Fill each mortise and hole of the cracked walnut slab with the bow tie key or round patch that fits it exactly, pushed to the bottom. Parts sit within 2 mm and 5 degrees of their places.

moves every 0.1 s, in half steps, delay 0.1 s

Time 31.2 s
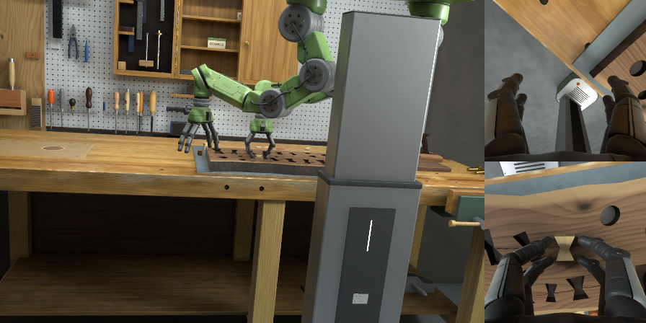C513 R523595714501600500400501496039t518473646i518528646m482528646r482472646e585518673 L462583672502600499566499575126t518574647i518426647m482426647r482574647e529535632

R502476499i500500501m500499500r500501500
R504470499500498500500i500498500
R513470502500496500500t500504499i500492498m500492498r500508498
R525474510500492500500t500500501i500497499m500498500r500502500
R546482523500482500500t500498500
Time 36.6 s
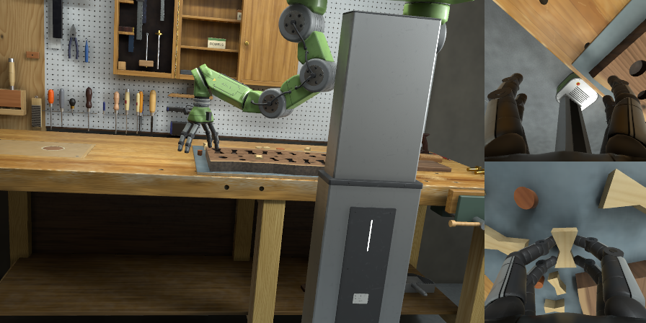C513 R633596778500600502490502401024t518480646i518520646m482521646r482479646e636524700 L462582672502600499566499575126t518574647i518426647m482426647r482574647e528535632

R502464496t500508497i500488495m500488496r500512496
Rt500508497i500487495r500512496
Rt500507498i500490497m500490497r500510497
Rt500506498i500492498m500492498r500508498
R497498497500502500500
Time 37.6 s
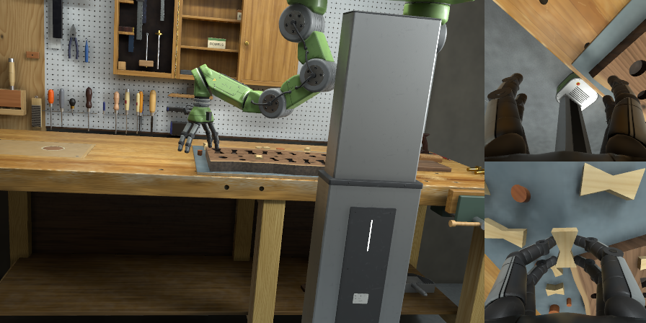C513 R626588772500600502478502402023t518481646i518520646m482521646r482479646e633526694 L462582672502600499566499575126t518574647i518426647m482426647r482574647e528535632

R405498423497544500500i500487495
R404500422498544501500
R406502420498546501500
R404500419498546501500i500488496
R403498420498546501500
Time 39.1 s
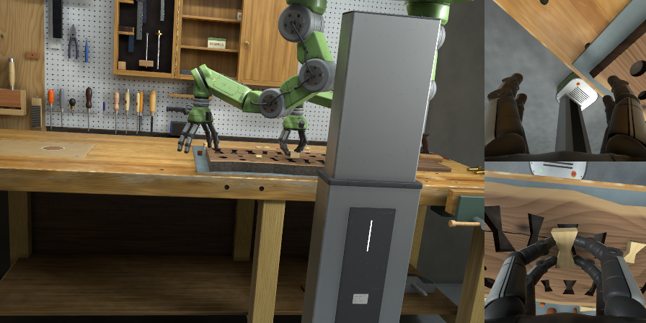C513 R556590715502600501403502477023t518480646i518519646m482521646r482479646e611528664 L462583672502600499566499575126t518574647i518426647m482426647r482574647e528535632

hold
Rt500506498
R502500499i500492497
R502508499
R502514499
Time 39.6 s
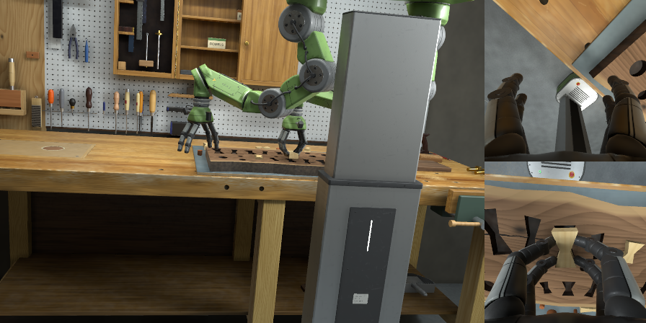C513 R555590715501600500403501477023t518481646i518520646m482521646r482479646e610528664 L462583672502600499566499575126t518574647i518426647m482426647r482574647e528535632

R503514497
R503514497
R502512499
R502510499
hold
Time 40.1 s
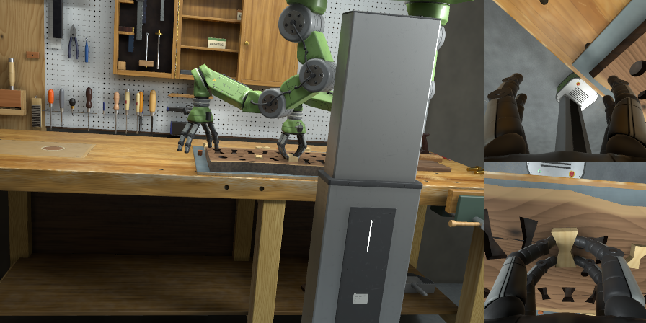C513 R555595715501600500403501477023t518480646i518520646m482521646r482479646e610529664 L462583672502600499566499575126t518574647i518426647m482426647r482574647e528535632

R502500499
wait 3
R502500499t500504499i500494498m500494498r500507498
R502502499t500501499i500498499m500498499r500502499
Rt500499500i500501500m500501500r500499500
Rt500499500i500501500m500501500r500499500
Rt500498500i500502500m500502500r500498500
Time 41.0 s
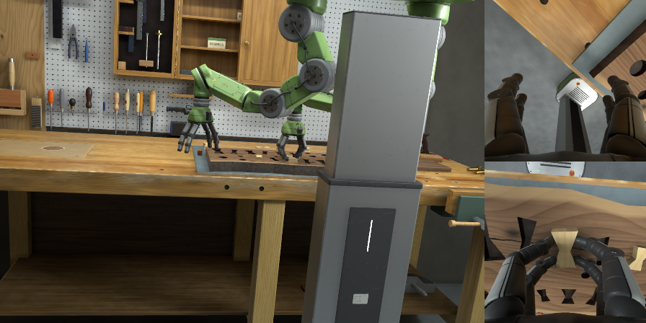C513 R555595715501600500403501477026t518479647i518521646m482522646r482478646e610529664 L462583672502600499566499575126t518574647i518426647m482426647r482574647e528535632

Rt500498500i500503500m500503500r500497500
Rt500494500i500506500m500507500r500494500
Rt500494500i500507500m500507500r500493500
Rt500494500i500507501m500507501r500493501
Rt500498500i500506501m500505501
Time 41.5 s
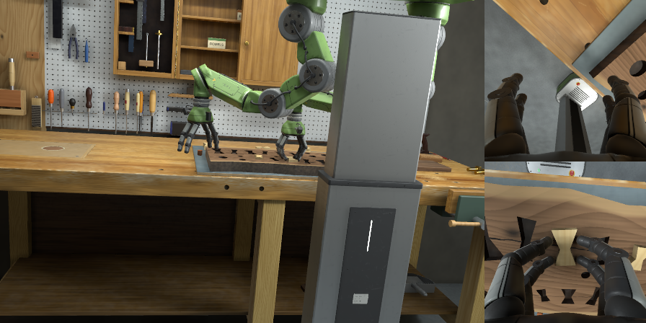C513 R555595716501600500403501477039t518472646i518527646m482528646r482472646e610529664 L462583672502600499566499575126t518574647i518426647m482426647r482574647e528535632

R503492497m500504501r500496501
R503486497t500501500
R502476499i500499500m500499500r500501500
R504472499t500499500m500498500
R511472501500502500500t500499500m500497500r500503500
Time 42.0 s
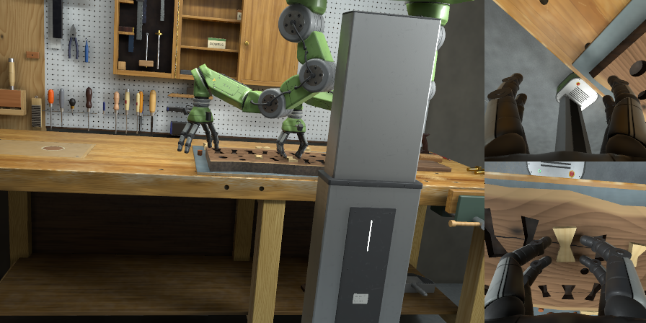C513 R555591716501600500403501477042t518472646i518530647m482531647r482469647e610528664 L462583672502600499566499575126t518574647i518426647m482426647r482574647e528535632

R524478506500504500500
R544484515500508500500i500499500
R566490522500510500500
R588492530500514500500
R605496534500516500500
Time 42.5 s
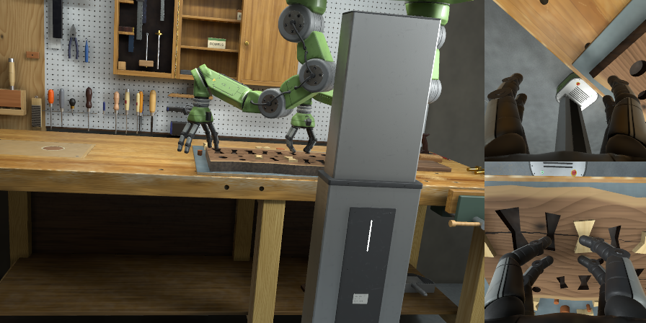C513 R569587720501600500401501485042t518471647i518529647m482529647r482471647e618528662 L462583672502600499566499575126t518574647i518426647m482426647r482574647e528535632

R611498537500516500500
R612498539499516498500
R612500539500518497500
R611502537502518499500
R611500537502518499500
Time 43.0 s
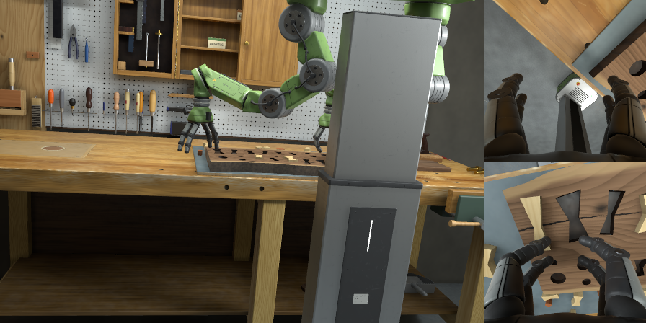C513 R596587729501600500400501500042t518471647i518529647m482529647r482471647e627529661 L462583672502600499566499575126t518574647i518426647m482426647r482574647e528535632

R609500535500516497500
R609500535500516497500
R608500537502518499500
R608502537502518499500e525508523 Le500498500
R608508537502518499500
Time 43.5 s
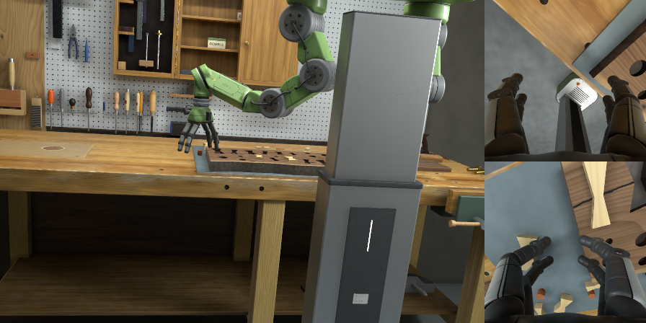C513 R629587740500600500402501518042t518471647i518529647m482529647r482471647e636530665 L462583672502600499566499575126t518574647i518426647m482426647r482574647e528535632

R595512532500514497500
R580516526500512497500
R557518517502510499500
R535516510
R515508503502502499500
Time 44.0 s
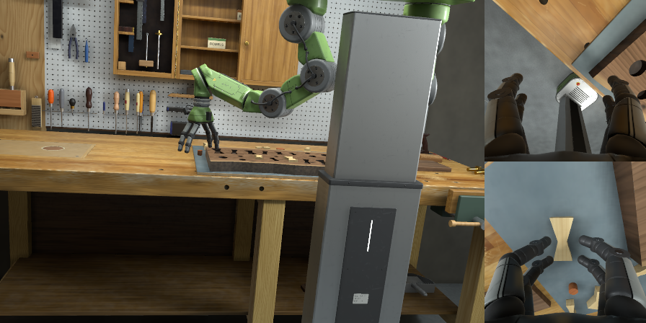C513 R647592746501600499404501528042t518471647i518529647m482529647r482471647e641530671 L462582672502600499566499575126t518574647i518426647m482426647r482574647e528535632

hold
hold
R499500498
hold
R502510499
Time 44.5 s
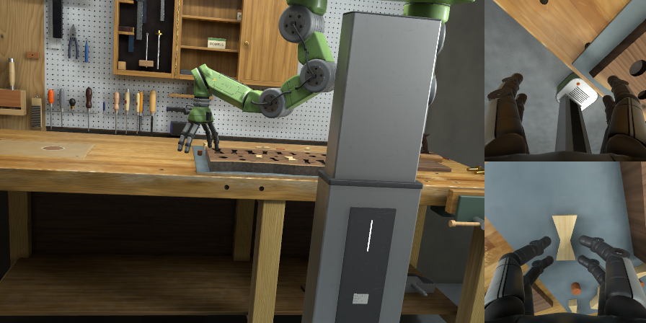C513 R648592747501600500404501528042t518471647i518529647m482529647r482471647e642531671 L462582672502600499566499575126t518574647i518426647m482426647r482574647e528535632

R502528499
R500538500
R500538500
R502530499t500501500i500498499m500498499r500503499
R500520497t500505499i500492498m500492498r500508498
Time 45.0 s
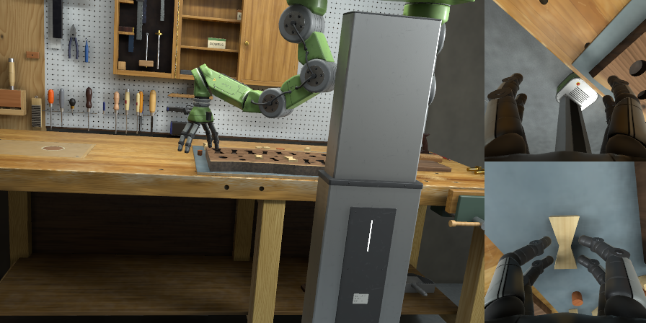C513 R648601747501600499404501528042t518471647i518529647m482529647r482472647e642533672 L462582672502600499566499575126t518574647i518426647m482426647r482574647e528535632

R500512497t500502500i500498500m500498500r500503500
R500506497t500506501i500494501m500494501r500504501
R500504497t500509501i500497501m500497501r500503501
Rt500505500i500495500m500495500r500505500
Rt500505500i500494500m500499500r500506500
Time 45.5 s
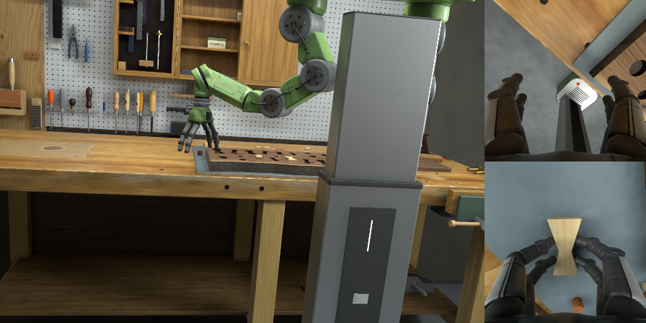C513 R648603747501600500404501528027t518480647i518522647m482522647r482478647e642534672 L462582672502600499566499575126t518574647i518426647m482426647r482574647e528535632

R502498499t500504498i500495498m500495498r500505498
R502496499t500507498i500490497m500489497r500510497
R502494499t500510496i500485495m500484495r500514495
R502480499
R500460497m500486495
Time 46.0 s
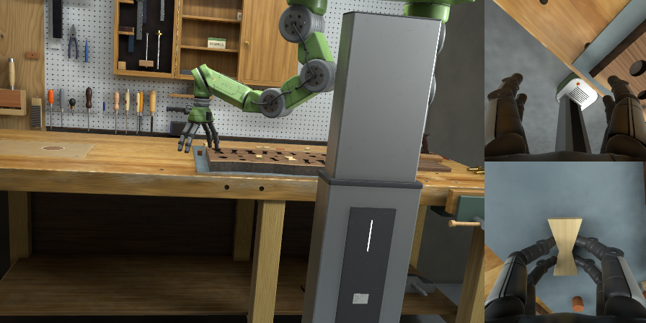C513 R648602747501600500404501528024t518481647i518520647m482521647r482479647e642534672 L462582672502600499566499575126t518574647i518426647m482426647r482574647e528535632

R500446497i500487495
R500440497
R502452499
R502478499
hold
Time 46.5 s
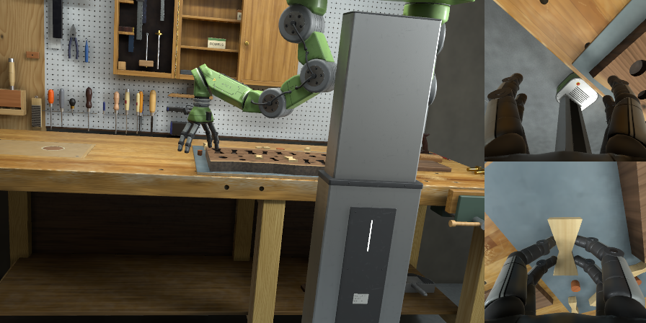C513 R648590747501600500404501528024t518481647i518520646m482521646r482479647e642530671 L462582672502600499566499575126t518574647i518426647m482426647r482574647e528535632

hold
R493490495500506500500
R487482490500514500500
R480486488500520500500
R476494487500524500500
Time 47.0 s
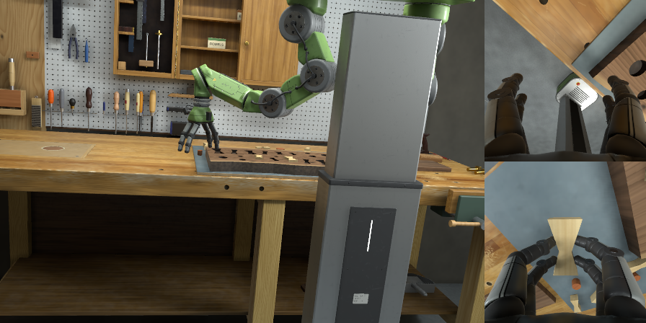C513 R645588746501600500407501537024t518481647i518520646m482521646r482479647e641529670 L462582672502600499566499575126t518574647i518426647m482426647r482574647e528535632

R480496488500520500500
R488498492498512501500
R496498495
R500498497500502500500
hold
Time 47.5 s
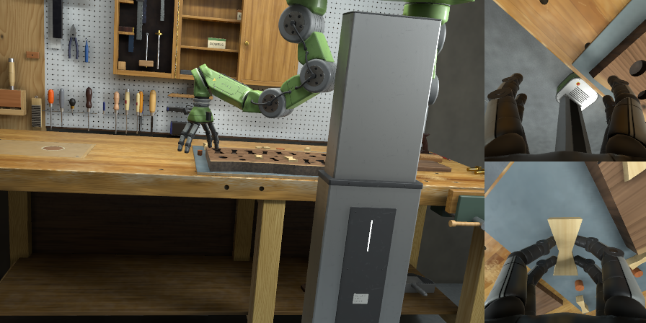C513 R641587744501600499411501546024t518481647i518520646m482521646r482479647e640528669 L462583672502600499566499575126t518574647i518426647m482426647r482574647e528535632

hold
B501502503
B502507511
B504514523
B507521535
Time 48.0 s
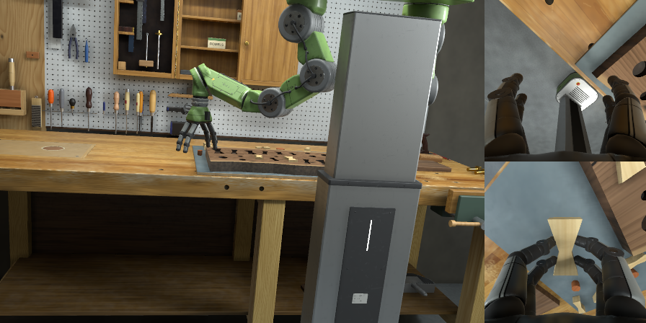C513 R637587745501600499410501545024t518481647i518520646m482521646r482479647e638528670 L460582669502600499564500576126t518574647i518426647m482426647r482574647e527535631

B509528546
B510535556
B511540564
B511543570
B512545574
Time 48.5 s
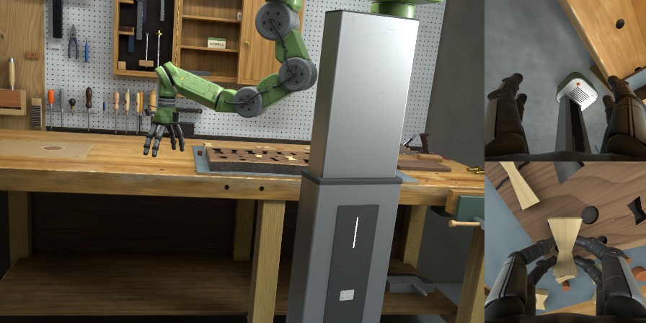C513 R583587754501600500403501523024t518481647i518520646m482521646r482479647e601528680 L428583640502600500545499589126t518574647i518426647m482426647r482574647e502535617

B512547576
B512547576
B512546575
B511543570
B510539564
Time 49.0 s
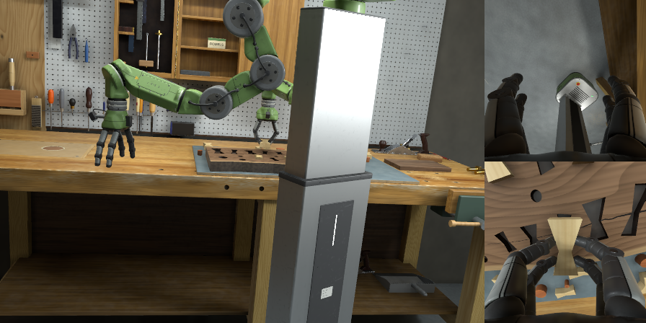C513 R517587747502600500400502495024t518481647i518520646m482521646r482479647e555528681 L400583593502600501519499598126t518574647i518426647m482426647r482574647e478535593

B510535557
B509529547
B506522537
B504515525
B503508513
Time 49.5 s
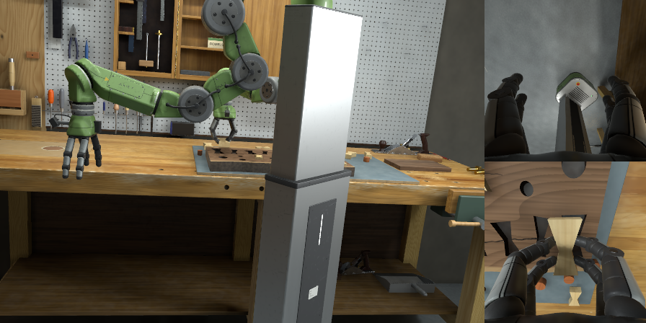C513 R481587734502600501402502478024t518481647i518520646m482521646r482479647e529528676 L391583563502600501502499600126t518574647i518426647m482426647r482574647e468535576

hold
hold
hold
hold
hold
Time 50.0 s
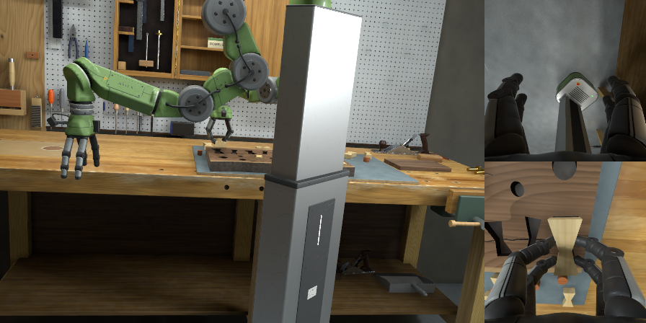C513 R481587734501600500403501478024t518481647i518520646m482521646r482479647e528528676 L392582563502600501502499600126t518574647i518426647m482426647r482574647e467535575

R499500496
R499510498
R500520503
R503520503
R501516502
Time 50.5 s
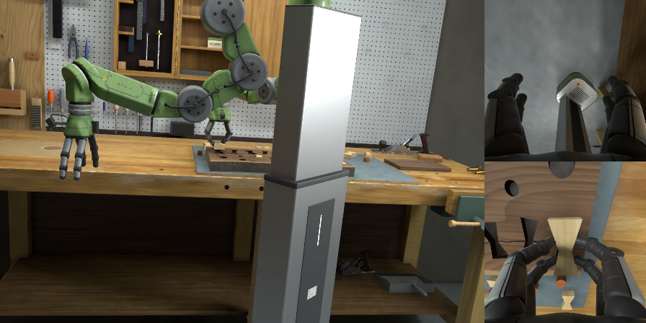C513 R480591734502600500403502478024t518481647i518520646m482521646r482479647e528529676 L391583562502600501502499600126t518574647i518426647m482426647r482574647e467535575

hold
R502502499
hold
hold
R503500500
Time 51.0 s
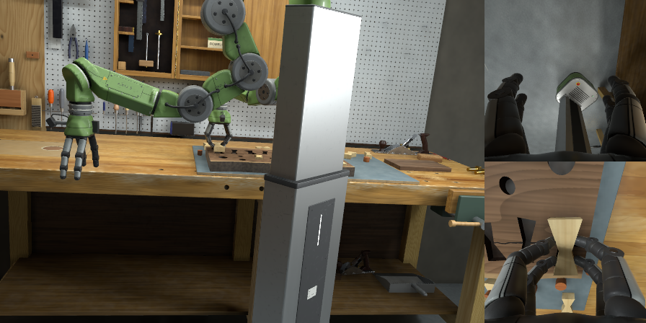C513 R480592734501600500403502478024t518481647i518520646m482521646r482479647e528530676 L391583562502600501502499600126t518574647i518426647m482426647r482574647e467535575

R504504502
R504510502
R503512500
R502512499i500487496m500487496r500514495
R502510499
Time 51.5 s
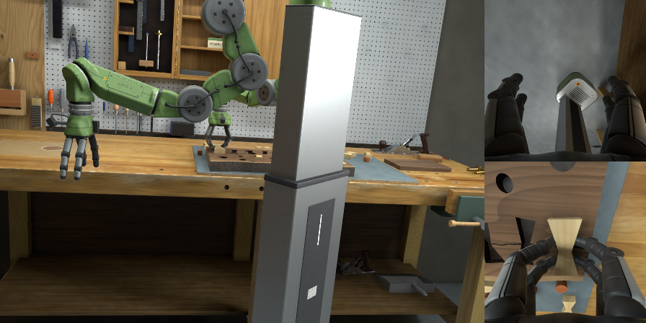C513 R480595734502600500403502478024t518481647i518520646m482520646r482479647e528531676 L391582563502600501502499600126t518574647i518426647m482426647r482574647e467535575

hold
hold
R502502499500498500500
hold
hold
R502504499t500507497i500490497m500490497r500511496
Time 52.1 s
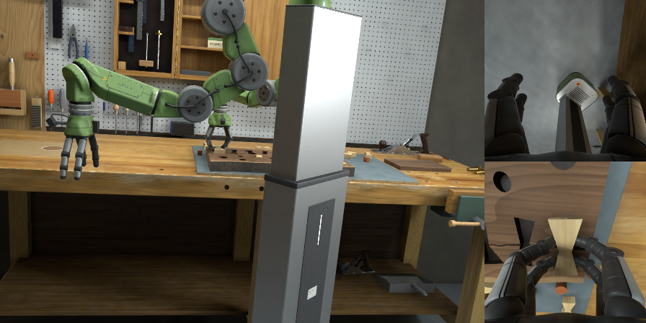C513 R480595734501600501403502477024t518480646i518520646m482521646r482479646e528531676 L391582562502600501502499600126t518574647i518426647m482426647r482574647e467535575

Rt500502499i500497499m500497499r500504499
R502506499t500499500i500501500m500501500r500499500
Rt500499500i500502500r500499500
Rt500498500i500502500m500502500r500498500
Rt500498500i500503500m500503500r500498500
Rt500493500i500507500m500507500r500494500
Rt500491501i500509501m500509501r500493501
Rt500491501i500509501m500509501r500492501
R503504497i500508501m500508501r500493501
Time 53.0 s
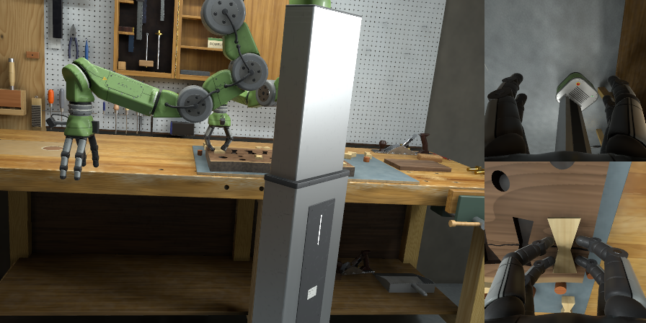C513 R480595735501600501403502477036t518474646i518526646m482526646r482474646e528531676 L391583562502600501502499600126t518574647i518426647m482426647r482574647e467535575

R503498497
R503488497t500499500i500502501m500502501r500498501
R504476499t500505499i500494499m500494499r500506499
R502468499t500509498i500488497m500488497r500513497
R497470503500496500500t500502500i500498500m500498500r500502500
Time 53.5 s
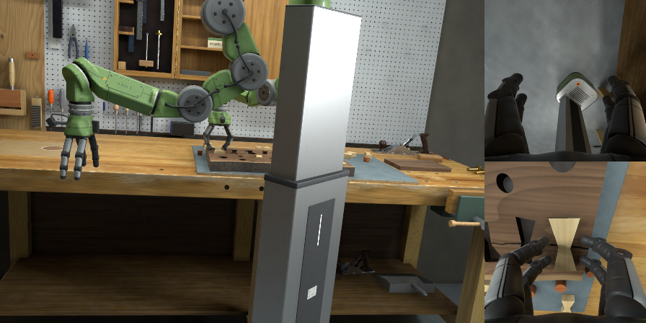C513 R480592734501600501403501477041t518472646i518529646m482529646r482472647e528529676 L391582563502600501502499600126t518574647i518426647m482426647r482574647e467535575

R491476508500490500500t500499501i500501501m500501501r500499501
R479484518500480500500t500502500i500497500m500497500r500503500
R468488530500470500500t500502500i500499500m500499500r500501500
R457492539500460500500t500503499i500497499m500497499r500503499
R448496544500452500500t500506498i500493498m500493498r500508498
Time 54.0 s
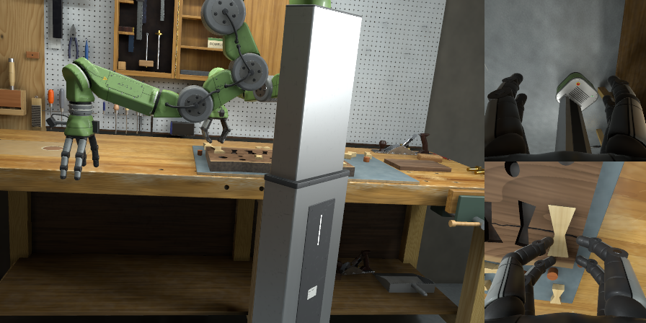C513 R476587738502600501407502463033t518476646i518524646m482524646r482477646e524527681 L391582562502600501501499600126t518574647i518426647m482426647r482574647e467535575

R444500545500448500500t500500501i500500501m500500501r500499501
R445506544501448502500t500498501r500497501
R453512540501454502500
R462514532501462502500
R473516523503474503500
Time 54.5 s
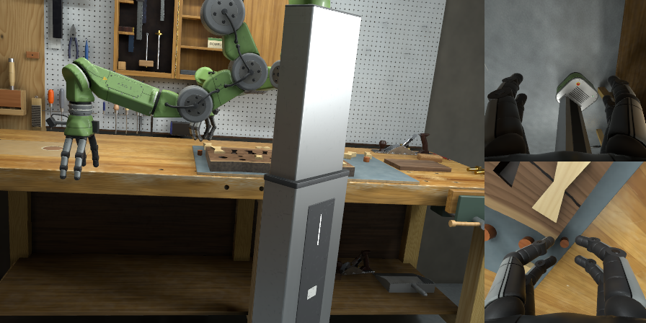C513 R461589753502600500436501423032t518476647i518524647m482524647r482476646e508520697 L391582563502600501502499600126t518574647i518426647m482426647r482574647e467535575

R483516514503484503500
R494510505501492502500
hold
hold
hold
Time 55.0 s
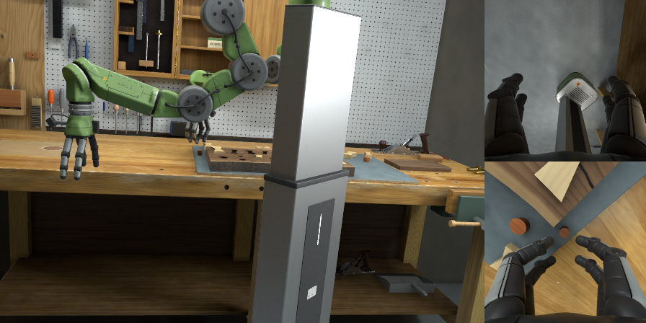C513 R457592756501600501444501417032t518476647i518524647m482524647r482476646e506519699 L391582562502600501502499600126t518574647i518426647m482426647r482574647e467535575

hold
R502518499
R502536499
R502542499
R503538500
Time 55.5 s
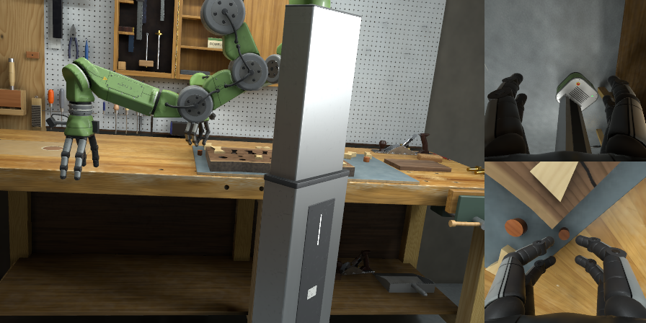C513 R457596756501600501444501417032t518476647i518524647m482524647r482476646e506520699 L391582562502600501502499600126t518574647i518426647m482426647r482574647e467535575

R503530497
R503518497
hold
hold
hold
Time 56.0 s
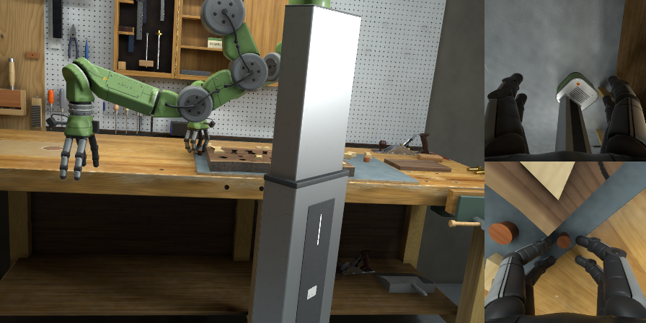C513 R457603756501600501444501417032t518476647i518524647m482524647r482476646e505521700 L391582562502600501502499600126t518574647i518426647m482426647r482574647e467535575

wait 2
Rt500503500i500497500m500497500r500503500
Rt500508500i500491500m500491500r500508500
Rt500507500i500494500m500494500r500506500
Rt500504499i500493498m500493498r500506498
Rt500502500i500498500m500498500r500502500
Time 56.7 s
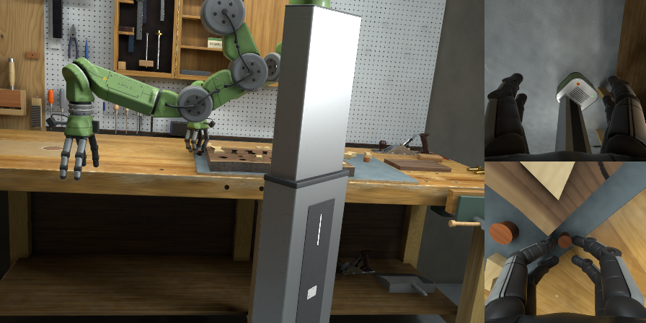C513 R457603756501600501444501417020t518482647i518518647m482518647r482482646e505521700 L391582562502600501502499600126t518574647i518426647m482426647r482574647e467535575

Rt501500500i500499500m500496500r500504500
Ri500501500
Rm500497500r500504501
Rt500504499i500494498m500496498r500503499
R503496500t499506498i500491498m500495498r500504498
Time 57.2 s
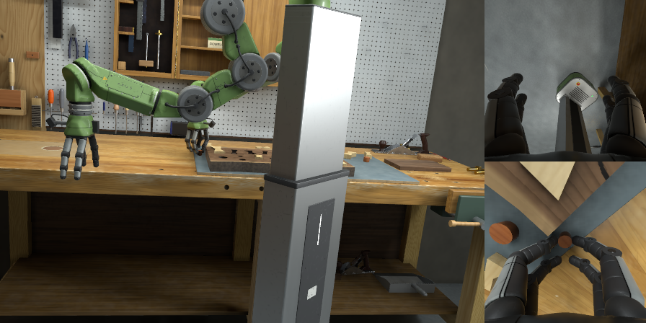C513 R457603756501600501444501417020t519482647i518518646m482513646r482486647e505521700 L391582562502600501502499600126t518574647i518426647m482426647r482574647e467535575

R503488500r500504498
R502470499m500497499
R502452499
R502442499
R503444497
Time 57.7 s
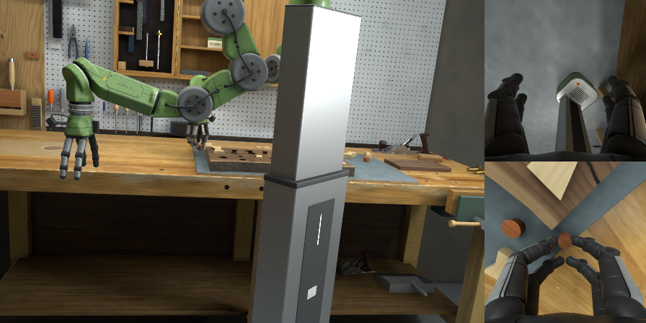C513 R457596756501600501444502417017t518483646i518516647m482508644r482491645e506520699 L391582563502600501502499600126t518574647i518426647m482426647r482574647e467535575

R504464499
hold
hold
hold
R518492487500502500500
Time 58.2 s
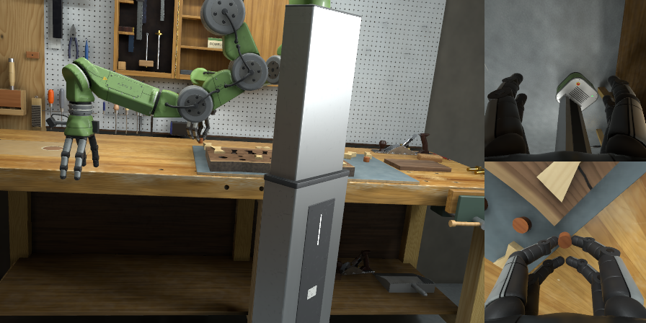C513 R457590756501600501444501417017t518483646i518516647m482508644r482491645e506518698 L391582563502600501502499600126t518574647i518426647m482426647r482574647e467535575

R539486469500508500500
R562486452500514500500
R580488440500518500500e565546437
R594492428500520500500t501505499i499493498e577542427 Le497502500
R599498425499522498500i499493498
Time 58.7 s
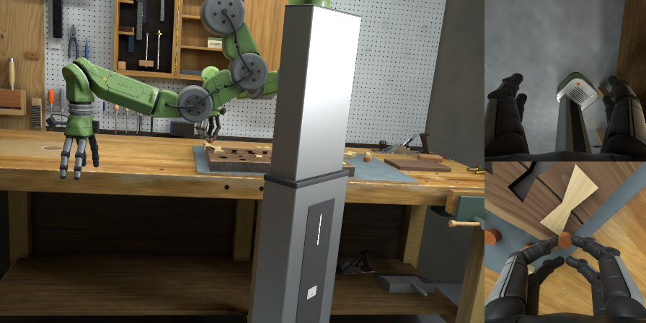C513 R474587742500600502434502425017t518483646i518516647m482508644r482491645e522528683 L391582562502600501501499600126t518574647i518426647m482426647r482574647e467535575

R601502424496524498500i499493498
R601506424496524498500i498492497
R591508430499520498500i498492497
R576510441499518498500i498492497
R554512459497512500500i498493498
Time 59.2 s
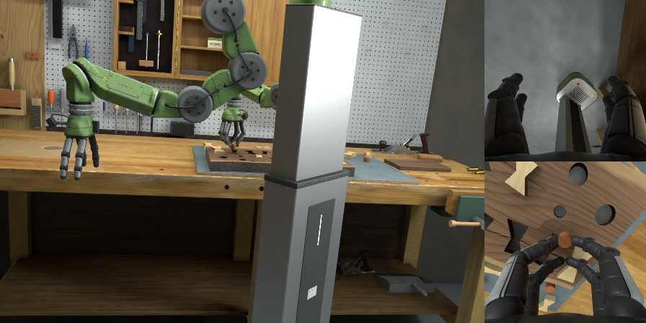C513 R498588723501600502420502440017t519483647i518516647m482508644r482491645e541533661 L391582562502600501501499600126t518574647i518426647m482426647r482574647e467535575

R535512476497508500500i498493498
R517508489i498493498
Ri498493497
Ri498493497
Ri498493497
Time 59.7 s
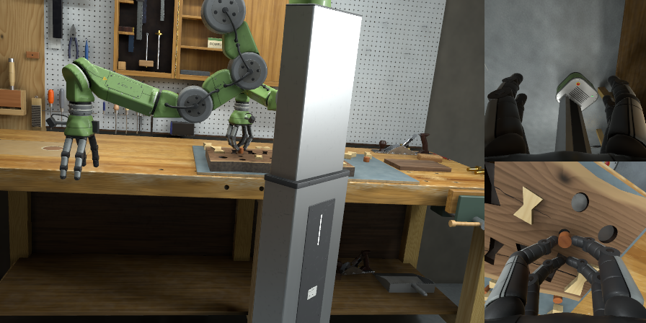C513 R502590719501600501418501443017t519483647i518516646m482508644r482491645e544533657 L391583563502600501502499600126t518574647i518426647m482426647r482574647e467535575

Ri499493498
Ri499493498
R504498499i499493498
Ri499493498
Ri499493498
